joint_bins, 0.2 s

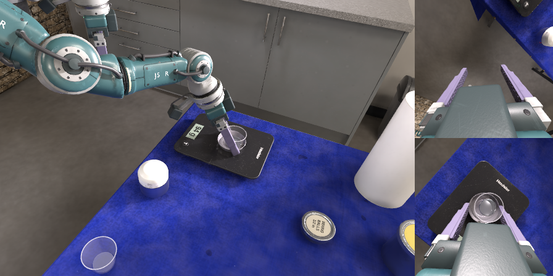R joints 40 11 -31 50 15 -60 28, 496 -201 33, 42 -7 -90, -16 -99 0, 67. L joints 49 2 -68 106 52 -115 87, 241 -22 161, 0 0 -100, 0 -100 0, 80. Torso joints 699. Camera 240 -651 499, 29 68 -67, 94 -35 5

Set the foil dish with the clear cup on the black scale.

128 128 128 128 128 128 128 255 128 128 128 128 128 128 128 255 128
